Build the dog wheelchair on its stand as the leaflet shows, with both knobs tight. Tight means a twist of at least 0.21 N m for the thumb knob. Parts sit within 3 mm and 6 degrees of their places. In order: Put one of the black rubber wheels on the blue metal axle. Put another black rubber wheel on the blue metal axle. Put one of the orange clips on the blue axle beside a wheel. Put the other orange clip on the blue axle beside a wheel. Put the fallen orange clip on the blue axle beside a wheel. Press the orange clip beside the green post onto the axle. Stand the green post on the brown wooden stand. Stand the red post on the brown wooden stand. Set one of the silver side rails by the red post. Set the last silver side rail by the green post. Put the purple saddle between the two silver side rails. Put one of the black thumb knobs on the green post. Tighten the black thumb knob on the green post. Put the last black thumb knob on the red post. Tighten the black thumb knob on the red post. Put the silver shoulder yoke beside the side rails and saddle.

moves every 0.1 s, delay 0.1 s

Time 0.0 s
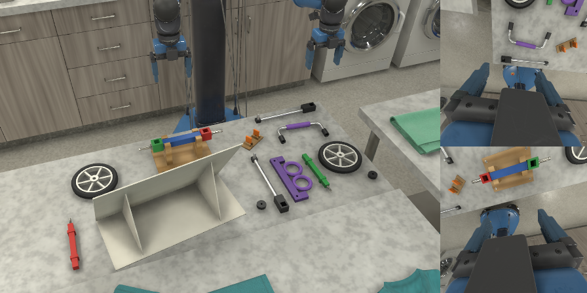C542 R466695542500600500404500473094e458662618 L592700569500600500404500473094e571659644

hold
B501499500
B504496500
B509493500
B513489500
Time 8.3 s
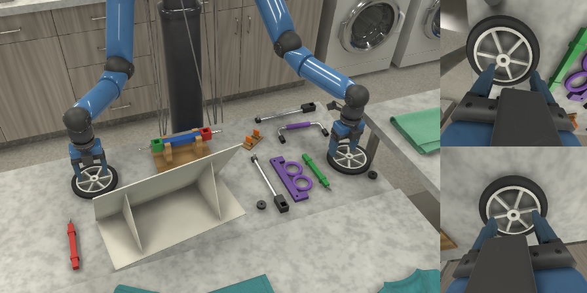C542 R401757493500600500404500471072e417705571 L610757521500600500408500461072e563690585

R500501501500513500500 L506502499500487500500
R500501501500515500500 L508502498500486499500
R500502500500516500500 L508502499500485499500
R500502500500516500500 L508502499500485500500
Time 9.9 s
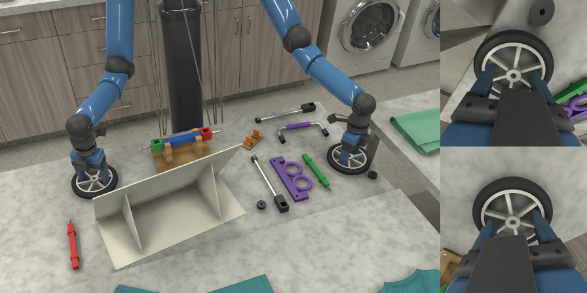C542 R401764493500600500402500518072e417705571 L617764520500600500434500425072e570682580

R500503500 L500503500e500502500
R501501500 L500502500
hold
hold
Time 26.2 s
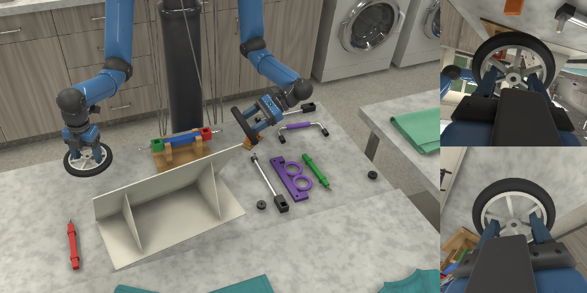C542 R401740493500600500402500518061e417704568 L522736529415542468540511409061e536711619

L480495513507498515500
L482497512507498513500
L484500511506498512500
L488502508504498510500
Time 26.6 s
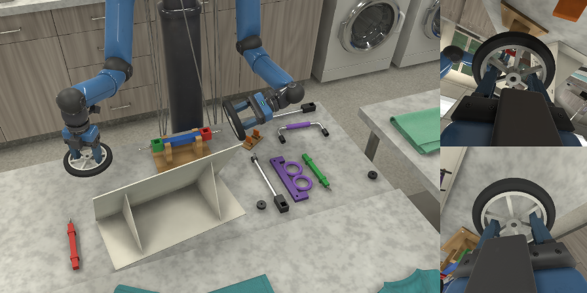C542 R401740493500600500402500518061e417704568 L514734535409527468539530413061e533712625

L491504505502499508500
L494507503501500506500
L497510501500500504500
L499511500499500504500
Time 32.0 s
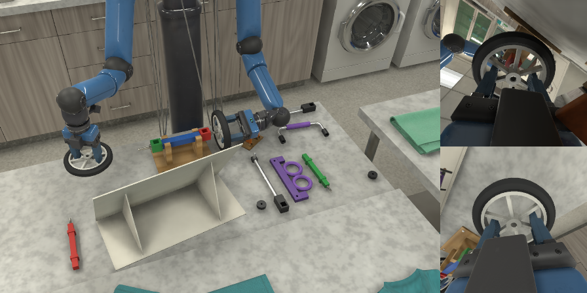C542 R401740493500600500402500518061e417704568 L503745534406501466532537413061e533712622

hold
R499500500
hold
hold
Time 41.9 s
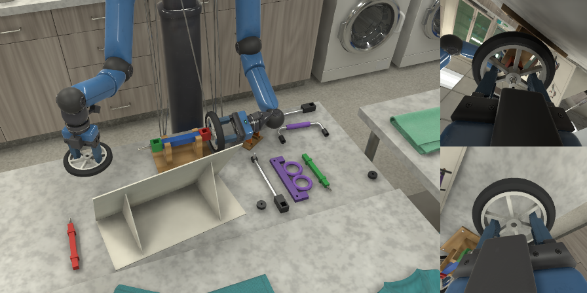C542 R401740493500600500402500518061e417704568 L498745532406501466532537413061e532712622

hold
L499500500501500500514
L499500500501500500511
hold
hold
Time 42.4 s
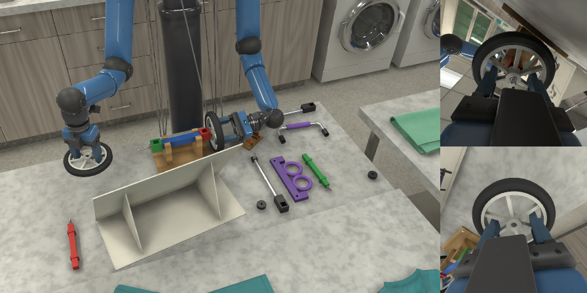C542 R401740493500600500402500518061e417704568 L498745532406501466532538413061e532712622

hold
hold
hold
hold
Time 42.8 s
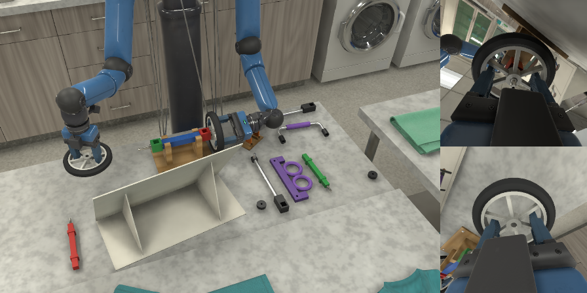C542 R401740493500600500402500518061e417704568 L497746532406501466532538413072e532712622

hold
L500500500
hold
L501500501
L503500501
L505500502
L508499503
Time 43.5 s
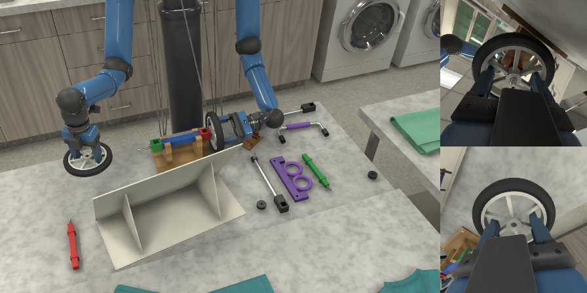C542 R401740493500600500402500518061e417704568 L498746532406501466532538413072e532712622

L509498504
L510497504500500499500
L510495504500500497500
L509492503501500496500
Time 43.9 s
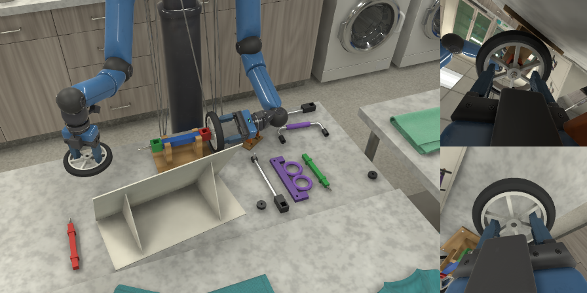C542 R401740493500600500402500518061e417704568 L502745533406502466532538413072e532712622

L507487502502500495500
L506485502503500493497
L508487504503500490507
L511490505503500489490
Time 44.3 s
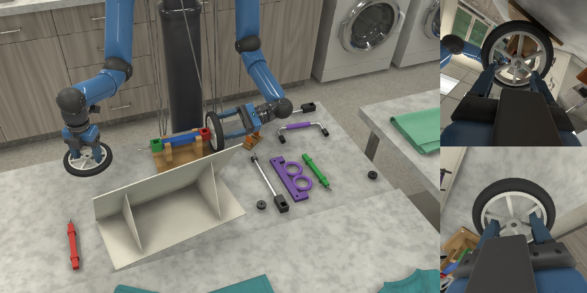C542 R401740493500600500402500518061e417704568 L505740535407511466535537414072e532712626

L513494506504500488500
L514498508505499486492
L515500508504498485500
L516501509504498484495
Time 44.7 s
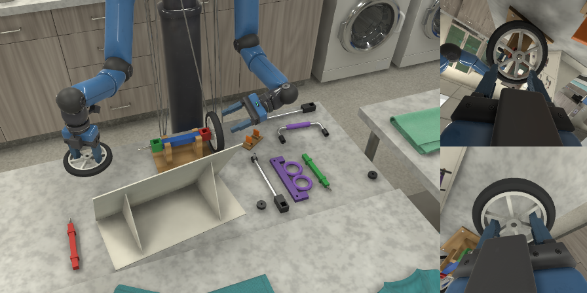C542 R401740493500600500402500518061e417704568 L511737537411531467543535417061e530712629

L517503509505498484500
L518505509504497485496
L518506509504496485500
L519507509504496485495
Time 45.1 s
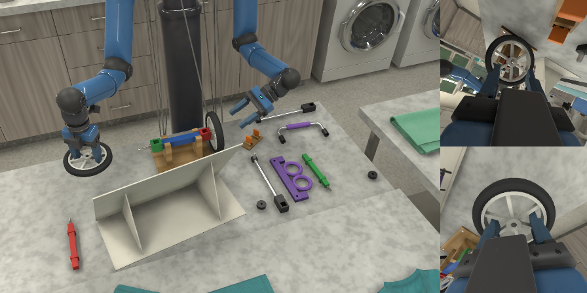C542 R401740493500600500402500518061e417704568 L519739541423553466554528421052e529712633

L519508508504496485500
L518510508504495485496
L518511509503494485500
L518512509503494485496
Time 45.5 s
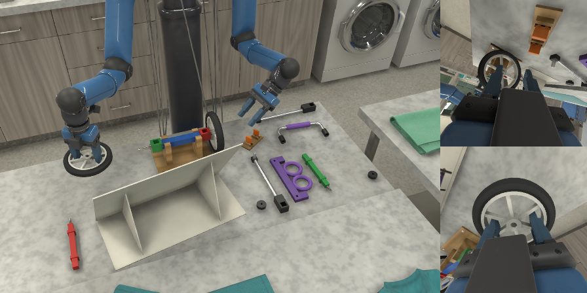C542 R401740493500600500402500518061e417704568 L527742545440572465565519427043e527712636

L517512508503494485500
L516512507503494486500
L514513507502494489500
L511513505501495491500
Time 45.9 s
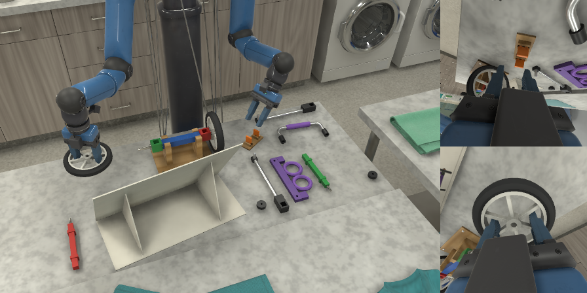C542 R401740493500600500402500518061e417704568 L535748548461585464575506434039e525712641

L507512503501497494500
L504510502501499497503
L502507501
L501505500
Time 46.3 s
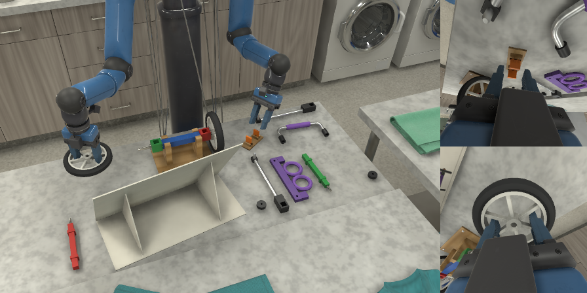C542 R401740493500600500402500518061e417704568 L539753550471588463578500438039e524712644

hold
L500501500500500500495
hold
hold
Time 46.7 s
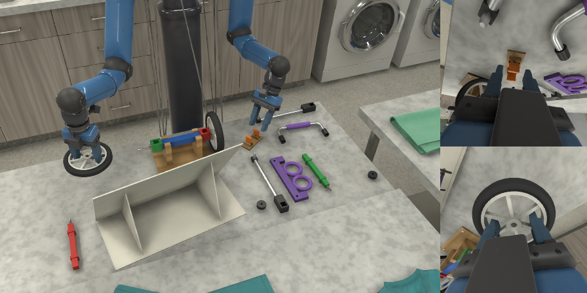C542 R401740493500600500402500518061e417704568 L539755550471588464578500437042e524712644

hold
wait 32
L500500500
L500502500
L500504500
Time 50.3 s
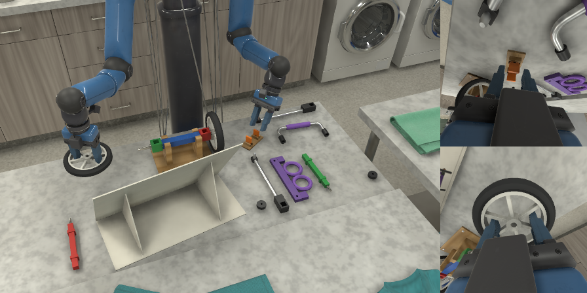C542 R401740493500600500402500518061e417704568 L539755550471588464578500437036e524712644

L500505501
L500505501
L500506500499499500500
L500508500
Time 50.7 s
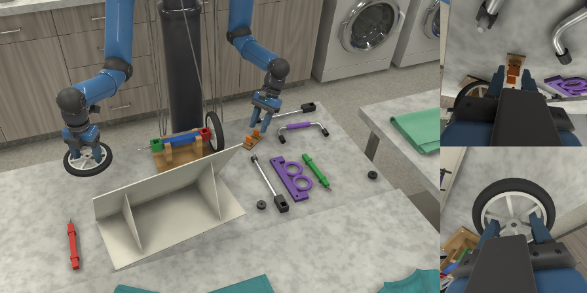C542 R401740493500600500402500518061e417704568 L539757550471588463578500438036e524712644

L501508501
L501506501
L500506500
L500505500
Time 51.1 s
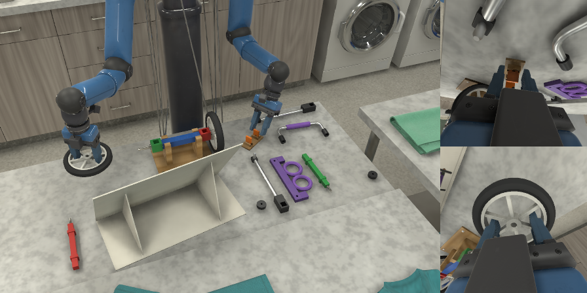C542 R401740493500600500402500518061e417704568 L539761550471588463579500438036e523711645

hold
hold
L500500500
hold
hold
L500500501500500500474
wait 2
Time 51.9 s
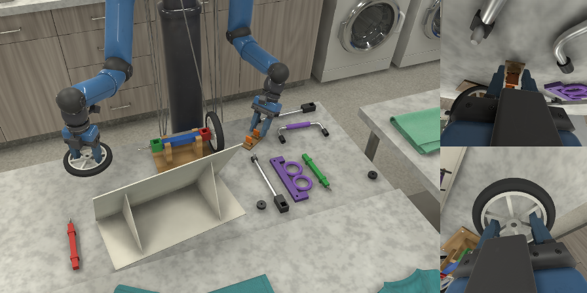C542 R401740493500600500402500518061e417704568 L539762550471588463579500438036e523711645

hold
hold
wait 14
L500498500
L500497500
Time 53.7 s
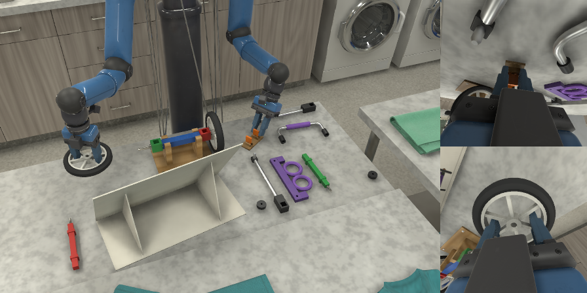C542 R401740493500600500402500518061e417704568 L539762550471588463579500438023e523711645

L500495500
L500493500
L500490500
L500488501
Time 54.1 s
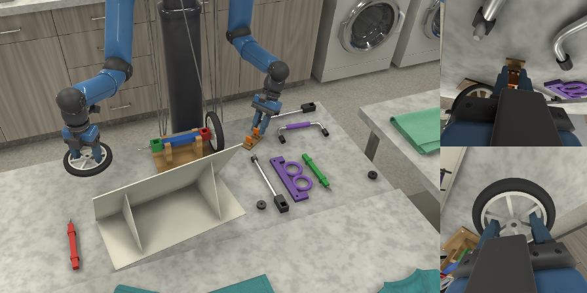C542 R401740493500600500402500518061e417704568 L539760550471588463579499438023e523711645

L500485500
L500483500
L500482499
L500483499
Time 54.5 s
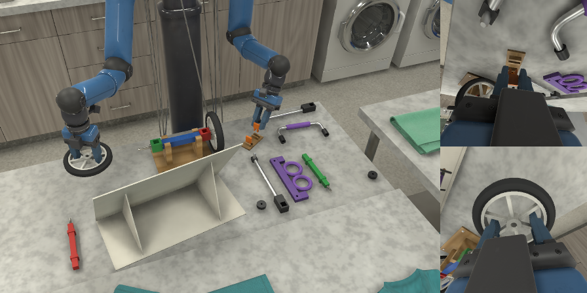C542 R401740493500600500402500518061e417704568 L539753550471588463579499438023e523712645

L500487500
L500491500
L500495500
hold
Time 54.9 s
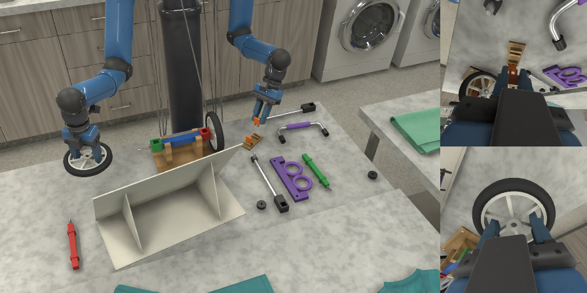C542 R401740493500600500402500518061e417704568 L539748550471588463579500438023e524712644

hold
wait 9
L501500501
L503500501 B500498500
L504500501 B500496500
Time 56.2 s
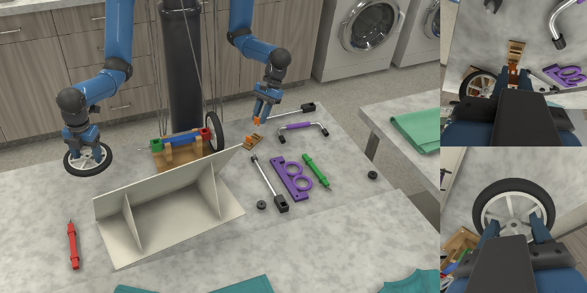C542 R401740493500600500402500518061e417704568 L539747550471588463579499438023e524712643

L504499501 B500494500
L505499502 B500493500
L507500502 B500492500
L509500503 B500492500
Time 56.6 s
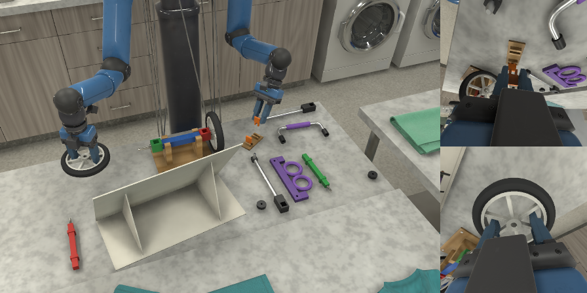C542 R399740493500600500402500518061e414704568 L539747550471588463579500438023e522712642

L509500503 B500491500
L510500503 B500490501
L510500503 B500490501
L509499503 B500490500
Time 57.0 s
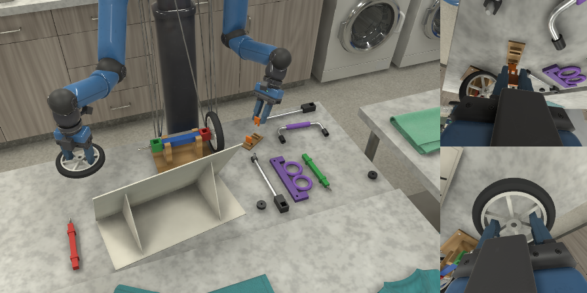C542 R395740491500600500402500518061e410704566 L539747550471588462579500438023e518712640

L509499502 B500490499
L509500502 B500491500
L508500502 B500492500
L507500502 B500493500
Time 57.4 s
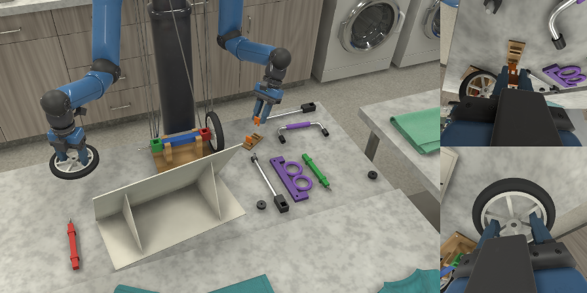C542 R390740490501600500402501518061e406704565 L539747550471588463579499438023e514712638

L506500502 B500494500
L504500502 B500495500
L503500502 B500496500
hold
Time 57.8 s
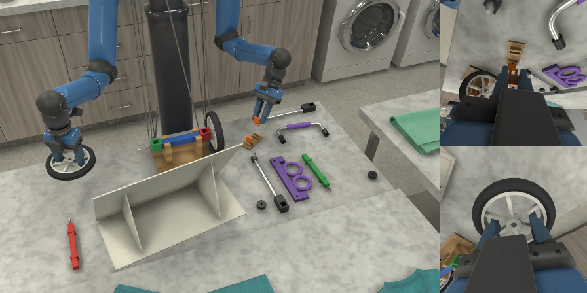C542 R388740490500600500402500518061e404704565 L539747550471588463579500438023e511712636

L501499500
L503499500 B500499500
L504500501 B500497500
L504500502 B500495500
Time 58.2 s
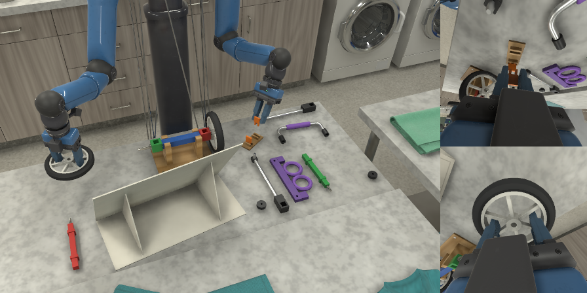C542 R387740489500600500402500518061e403704564 L539747550471588463579500438023e511712635

L505499502 B500494500
L506499502 B500493500
L508500502 B500492500
L509500502 B500491500
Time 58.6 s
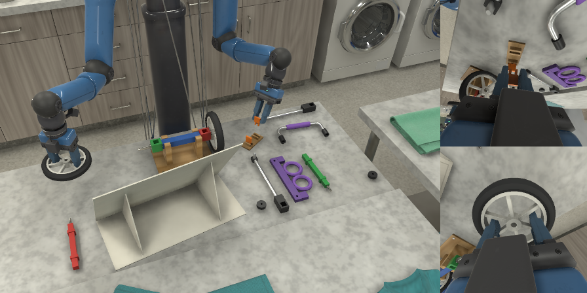C542 R385740489500600500402500518061e401704564 L539747550471588463579499438023e509712634

L510500503 B500490500
L510500503 B500490501
L509500503 B500490501
L509500503 B500490500
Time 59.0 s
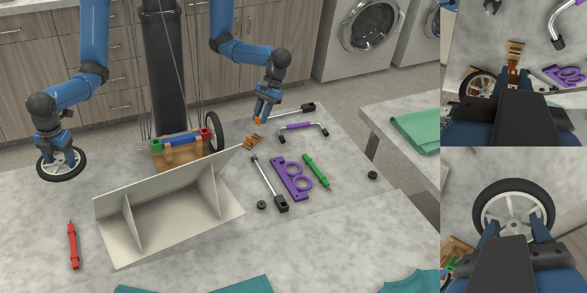C542 R381740488500600500402500518061e397704563 L540747550471588462579500438023e505712631

L509499503 B500491500
L508499502 B500492500
L507500502 B500493500
L506500502 B500494500
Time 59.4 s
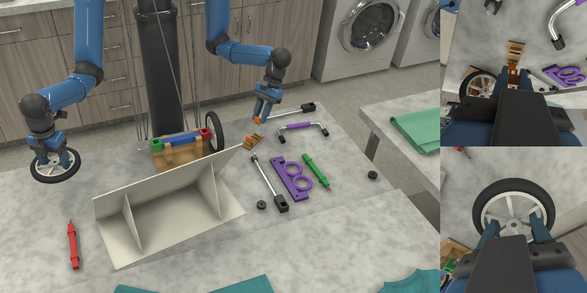C542 R377740486501600500402501518061e393704561 L539747550471588463579500438023e503712629

L504500502 B500495500
L503500501
B500498500
L502500501
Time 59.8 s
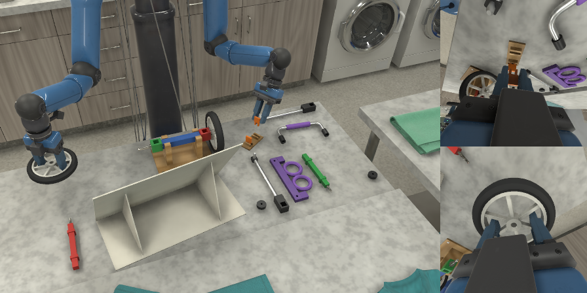C542 R375740486501600500402501518061e391704561 L539747550471588463579499438023e501712628

L502500501 B500498500
L503500501 B500497500
L504499501 B500495500
L505499502 B500494500
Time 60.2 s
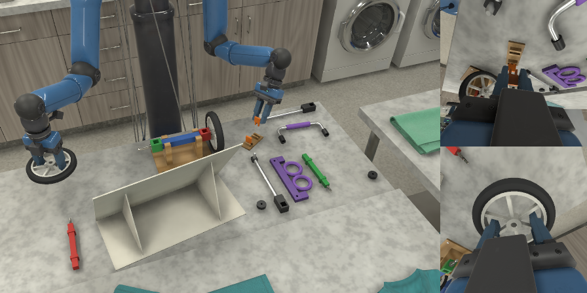C542 R374740486500600500402500518061e390704561 L539747550471588463579500438023e500712627

L507499502 B500493500
L508500502 B500492500
L509500503 B500491500
L510500503 B500490500
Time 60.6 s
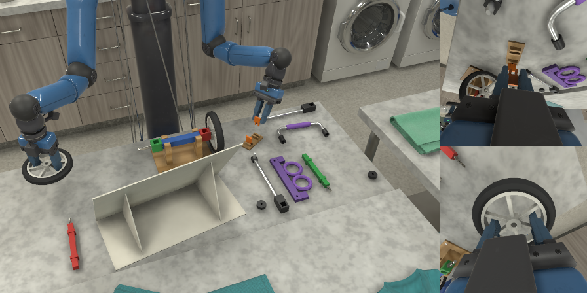C542 R371740485500600500402500518061e387704560 L539747550471588463579500438023e499712625

L509500503 B500490500
L509499503 B500490500
L509499503 B500491500
L509500502 B500491500
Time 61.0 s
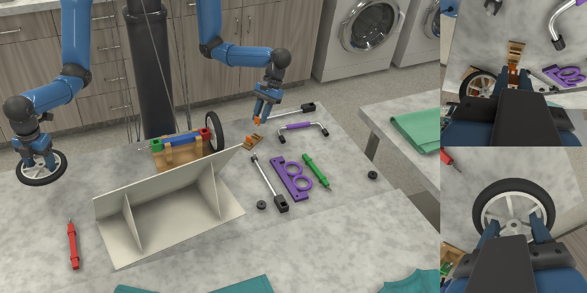C542 R367740484500600500402500518061e382704559 L539747550471588462579499438023e496712622

L509500502 B500491500
L508500502 B500492500
L506500502 B500494500
L505500502 B500495500
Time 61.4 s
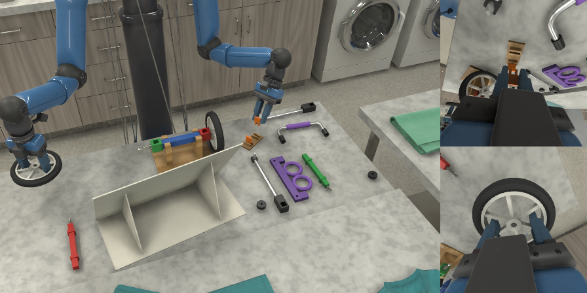C542 R363740483500600500402500518061e379704558 L539747550471588463579500438023e495712620

L504500502 B500496500
hold
L501500500
L503500501 B500498500
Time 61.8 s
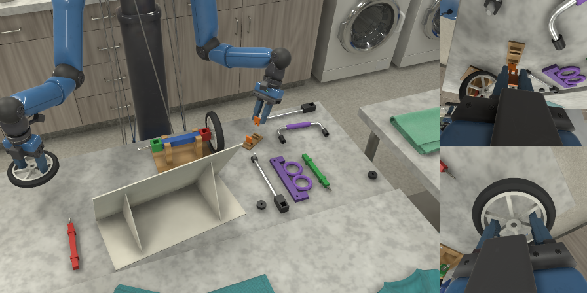C542 R361740482501600500402500518061e377704557 L539747550471588463579499438023e494712619

L504500502 B500496500
L505499502 B500494501
R499500500 L506499502 B500493500
L507499502 B500491500
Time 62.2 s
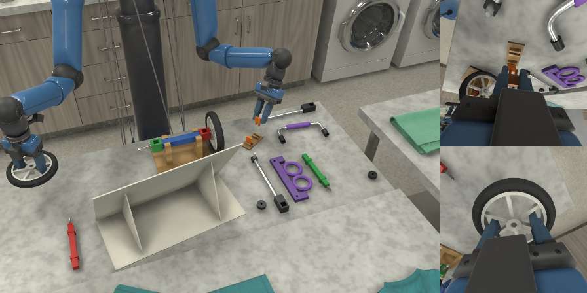C542 R360740482500600500402500518061e376704557 L540747550471588462579500438023e493712618

L509499502 B500491500
L509500503 B500491500
L509500503 B500491500
L508500502 B500492500
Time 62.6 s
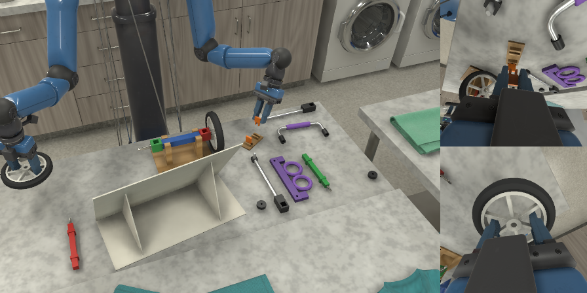C542 R356740481501600500402500518061e372704556 L539747550471588463579500438023e492712616

L506500502 B500494500
L504500502 B500495500
L503500501
hold
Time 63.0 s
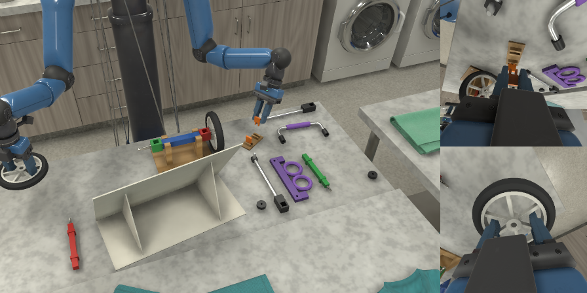C542 R353740480501600500402501518061e369704555 L539747550471588463579500438023e490712614

hold
hold
hold
hold
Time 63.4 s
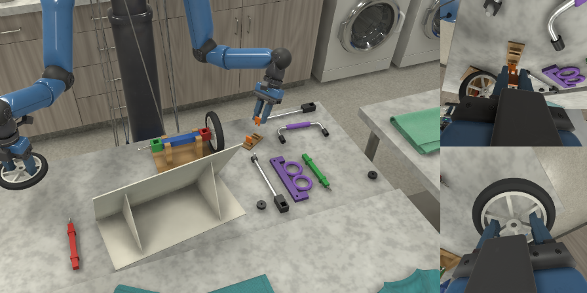C542 R354740480500600500402500518061e369704555 L540747550471588463579500438023e490712614

hold
R503500498499500499500
R508500496498501497500
R514500493498501494500
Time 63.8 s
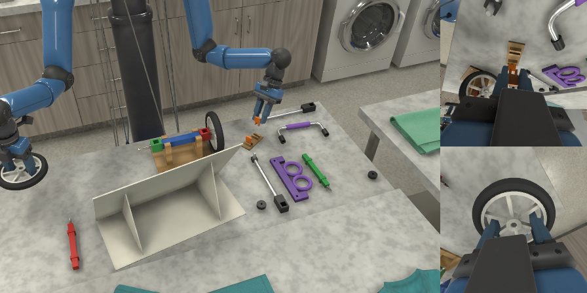C542 R354740479501600499402501518061e369704555 L539747550471588463579499438023e490712614

R520501490497502492500
R526501488496503490500
R531501487495504487500
R533500487495505486500
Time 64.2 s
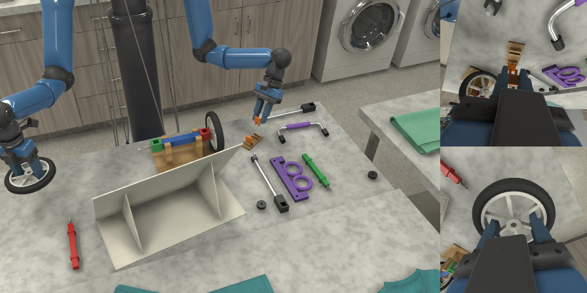C542 R363741475513599495403513521061e370704554 L540747550471588463579500438023e490712614

R534499490497505485500
R534500492498505485500
R534501494499506485500
R534501498501506485500
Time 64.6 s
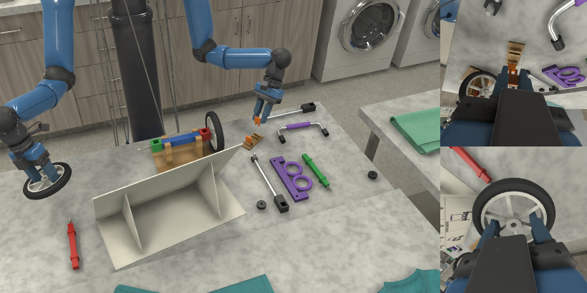C542 R378741470533594488410535527061e371704554 L540747550471588463579500438023e490712614

R532501501503506485500
R530502503505506485500
R529501506506506485500
R528500509507505486500
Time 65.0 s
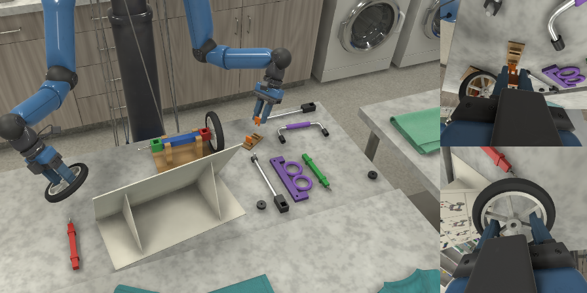C542 R392742470552584488424553537061e372705555 L540747550471588463579500438023e490712614

R527500510507504487500
R526500511508504487500
R524500512510503487500
R522500513511502487500
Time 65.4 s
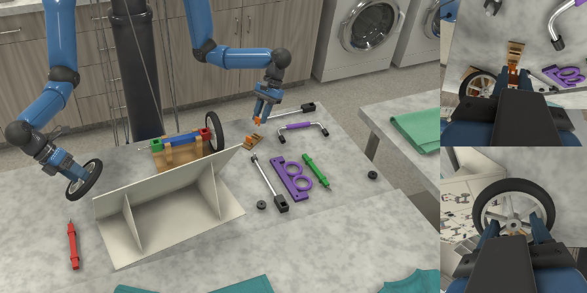C542 R404743474568573493439562549061e373706558 L540747550471588463579500438023e490712614

R520501515511502488500
R519501517511502488500
R518499518511501488500
R517499519512500489500
